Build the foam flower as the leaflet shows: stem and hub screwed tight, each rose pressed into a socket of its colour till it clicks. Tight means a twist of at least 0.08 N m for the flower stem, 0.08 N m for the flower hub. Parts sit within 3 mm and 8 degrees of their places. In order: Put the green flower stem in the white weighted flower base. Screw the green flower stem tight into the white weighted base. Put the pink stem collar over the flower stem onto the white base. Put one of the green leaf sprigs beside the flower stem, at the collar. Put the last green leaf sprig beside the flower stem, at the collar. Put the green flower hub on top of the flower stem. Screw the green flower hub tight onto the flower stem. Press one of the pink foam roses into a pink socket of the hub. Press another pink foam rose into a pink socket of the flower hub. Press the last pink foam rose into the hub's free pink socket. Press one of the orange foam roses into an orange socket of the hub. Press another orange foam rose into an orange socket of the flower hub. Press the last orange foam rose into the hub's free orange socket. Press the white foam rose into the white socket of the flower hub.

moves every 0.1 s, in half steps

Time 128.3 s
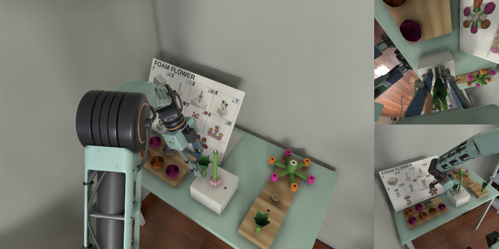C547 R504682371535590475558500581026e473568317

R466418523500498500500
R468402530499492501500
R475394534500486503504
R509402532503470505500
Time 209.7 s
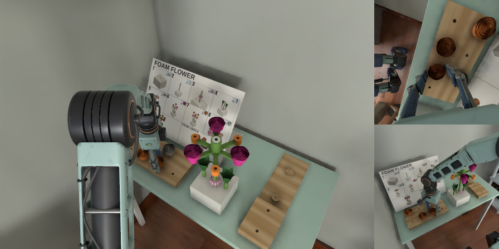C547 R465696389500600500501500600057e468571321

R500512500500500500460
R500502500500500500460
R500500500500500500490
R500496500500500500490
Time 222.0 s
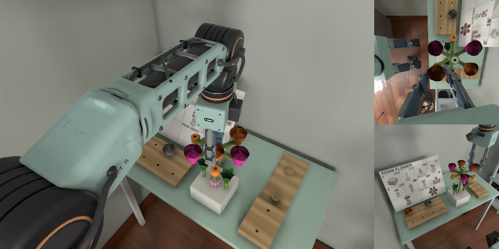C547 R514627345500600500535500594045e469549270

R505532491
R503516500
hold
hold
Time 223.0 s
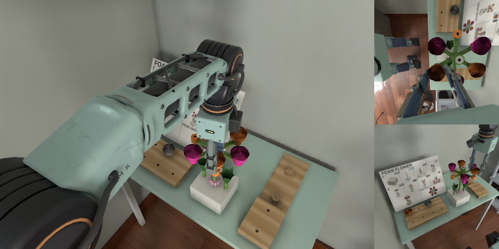C547 R514632344500600500535500594045e469549270

R500510500
R500512500
R500512500
R499514501
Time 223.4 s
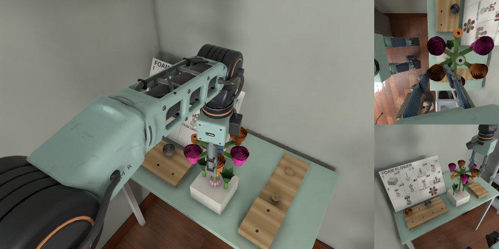C547 R514635344500600500535500594045e469549270

R499512501
R499512501
R500512500
R499512501
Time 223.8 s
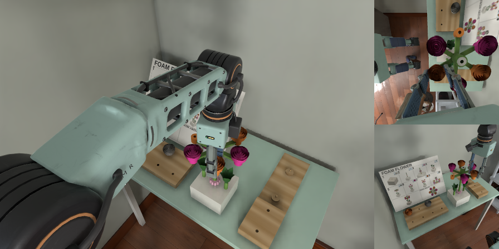C547 R514637344500600500535500594045e469549271

R499512501
R499516501
R499500501
hold
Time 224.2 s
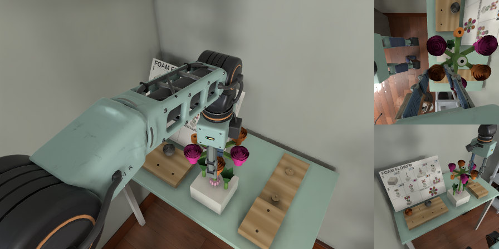C547 R514637344500600500535499594045e469549271

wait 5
R499498501
hold
hold
hold
R499498501499500501515
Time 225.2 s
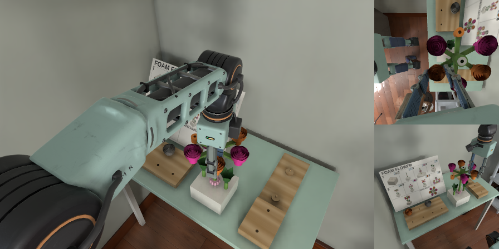C547 R514637344500600500535499594045e469549271

R499498501499500501513
hold
hold
R500488500
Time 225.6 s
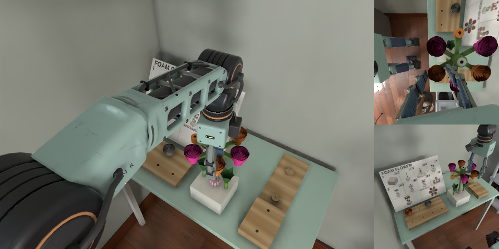C547 R514637344500600500535500594059e469549271

R500466500
R495444509500498500500
R486430531500494500500
R468440557500488500500
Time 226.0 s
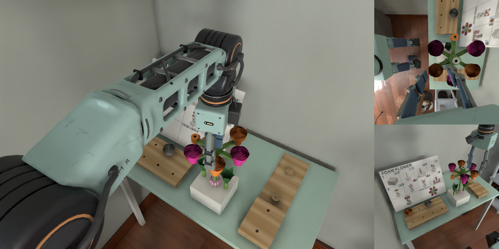C547 R513626347500600500533500594059e469549271

R445462580500484500500
R431492591500484500505
R426516590500486500500
R425534588500486500500
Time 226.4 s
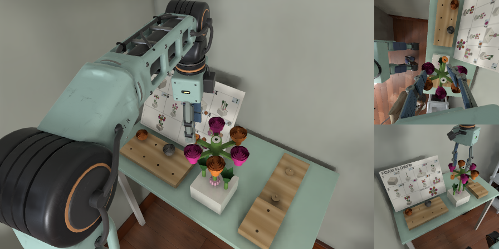C547 R502622363500600500524500597063e470551283

R425544585500488500496
R427550580501488501497
R430554577501488501500
R431558575503488500500
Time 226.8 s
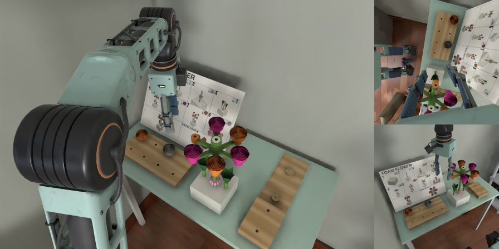C547 R484633382500600499513501599060e469556297

R432566576503488500500
R434566575501490501500
R435568573501490501500
R436572572501488501504
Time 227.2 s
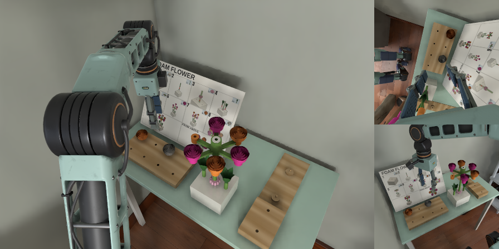C547 R469647399500600499505501600061e466564313

R439574569503488500500
R442576569503488500500
R440580567503488500497
R446582564503488500500
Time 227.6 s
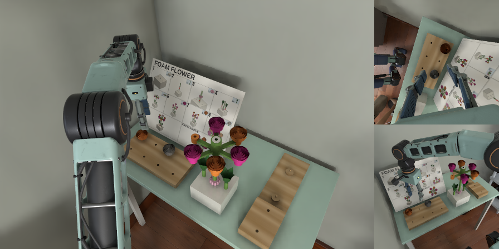C547 R456664414500600499496501600064e461578329

R447582560501486501500
R458578551501486501500
R471566536503486500500
R484550521504490501500
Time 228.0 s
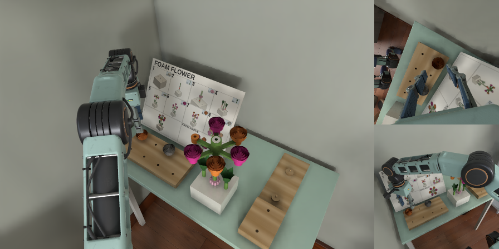C547 R447680424501600499486501599062e457593340

R496536510
R501524501501498501500
R503510500
hold
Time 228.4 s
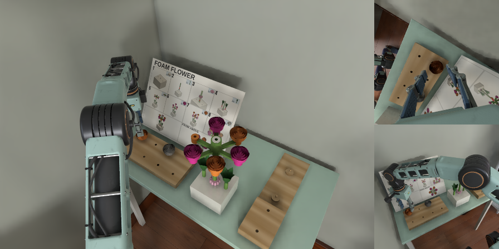C547 R446686425500600500483500599062e457595341

hold
hold
hold
R500518500500500500503
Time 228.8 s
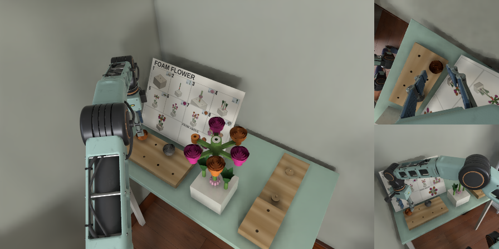C547 R446686425500600500483500599062e457595341

R500534500500500500497
R501544499
R500542497
R499536499
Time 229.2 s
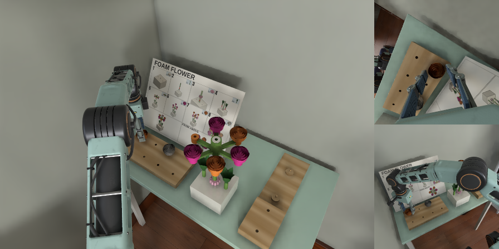C547 R446695425500600500483500599059e457598342

R499522501500500500460
R500510500500500500460
R500504500500500500460
R500502500500500500490
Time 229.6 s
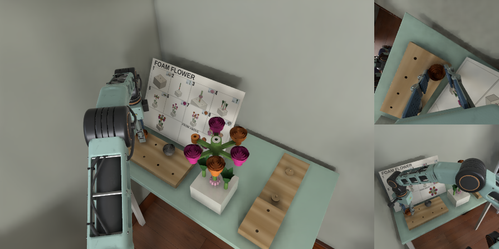C547 R446697425500600500484500599046e457599343

R500498500500500500490
R500480500500500500490
R501456499
R512436489500496500500
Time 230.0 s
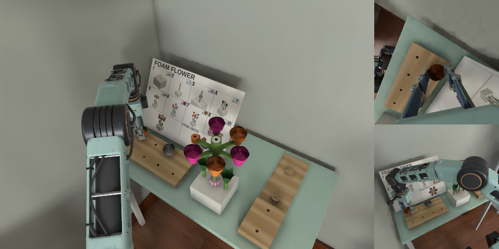C547 R446692425500600500483500599045e457597342

R525426477500490500500
R544418459500488500500
R559416445499488499500
R567420439499490499500
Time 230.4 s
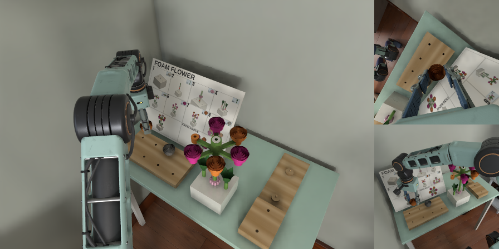C547 R457673415500600501475499597045e462582332

R566424438497490500500
R567422436497490500500
R568422438497492500500
R568420438497492500500
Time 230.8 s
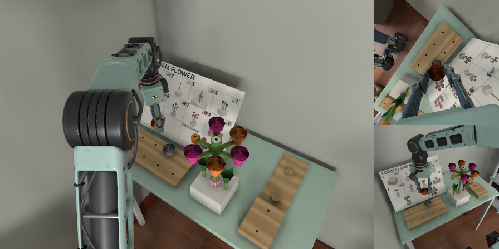C547 R472656402500600501468499595045e469568318

R566424438497490500500
R567426436499490499500
R567426436499490499500
R567424433497490500500
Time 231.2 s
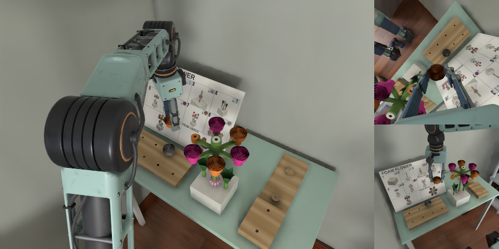C547 R485642390500600501462499592045e472559303

R565428435497490500500
R566436438499488499500
R560450444499488499500
R544480459497490500500
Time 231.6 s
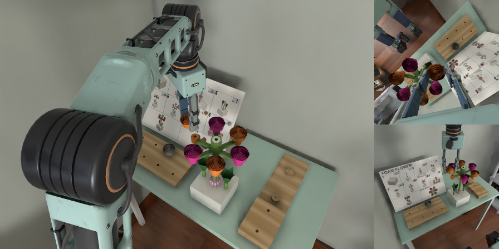C547 R500627375500600501453499588045e474554292

R527508473497492500500
R513520488
R504520496
R500512500
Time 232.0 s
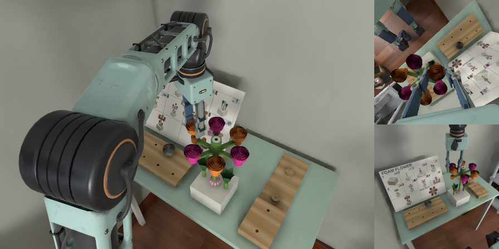C547 R502631372500600499451500587045e474553290

hold
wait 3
R500502500
R501502501
R501504501
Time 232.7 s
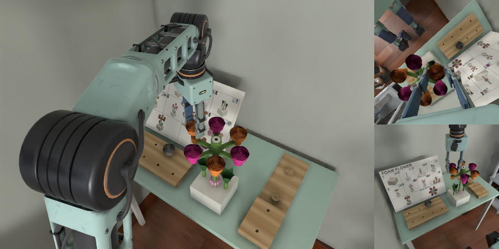C547 R502632372500600500451500587045e474553290

R501508501
R500512500
R500512500
R500510500
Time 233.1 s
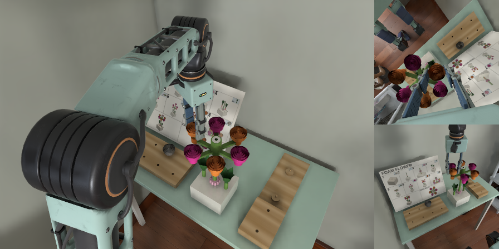C547 R502634373500600500451500587045e474554290

R500510500
R500512500
R500512500
R500512500
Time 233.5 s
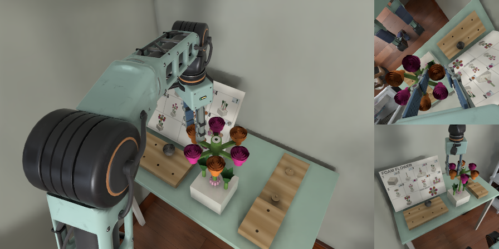C547 R502636373500600499451500587045e475554291

R500510500
R500512500
R501516501
R501502501500500500500
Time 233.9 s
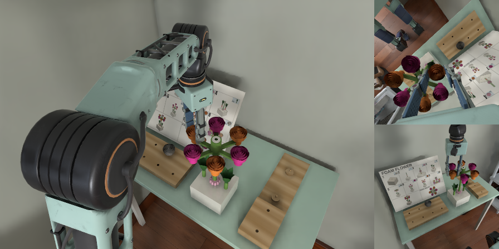C547 R502637372500600500451500587045e475554291

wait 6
R501500501
R500498500
hold
hold
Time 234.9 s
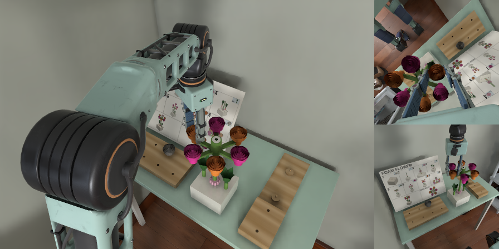C547 R502637372500600500451499587045e474554290

hold
R501498501499500499514
hold
hold
hold
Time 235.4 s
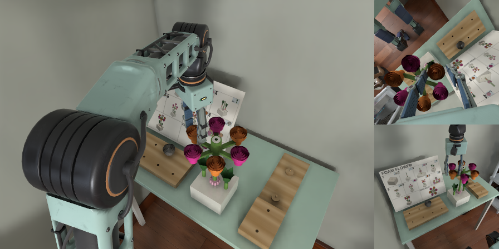C547 R502636373500600500451500587059e475554291

R500488500
R500466500
R484446500
R456438496499500501500
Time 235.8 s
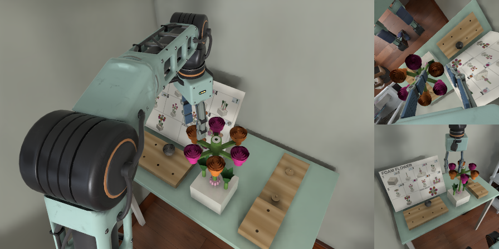C547 R502631373500600500451500587060e474553290

R430466497
R414518507499500504500
R416566522497500503505
R432590541
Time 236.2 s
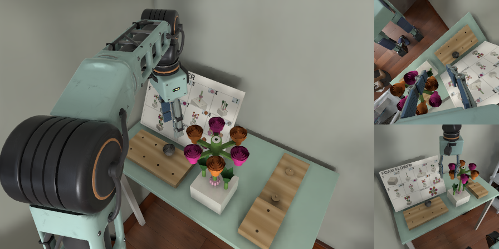C547 R485632374498600499451500587060e471553289

R452598554
R470602561501500501500
R481602566503500500505
R489604570503500500497
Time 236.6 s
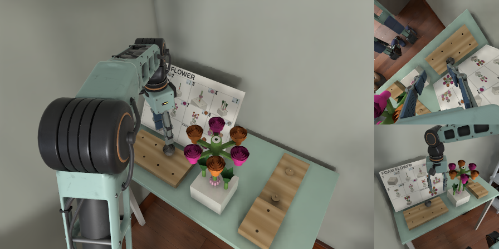C547 R477651385499600498451501587065e471559304

R494602570503500500497
R501600568504500498500
R504592559
R501580544
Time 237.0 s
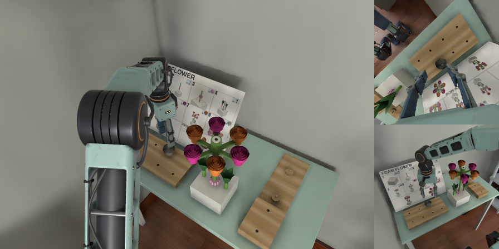C547 R476673400499600498451501587062e472571321

R499562526
R501544511
R501526501
R501510499501500499500
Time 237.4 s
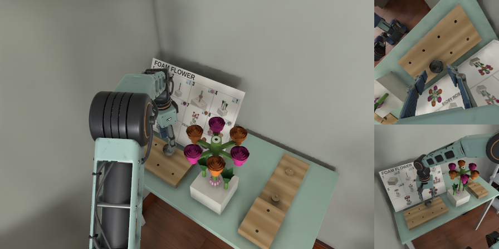C547 R476685404499600499451500587062e473576326

R501502501
hold
hold
R500500500
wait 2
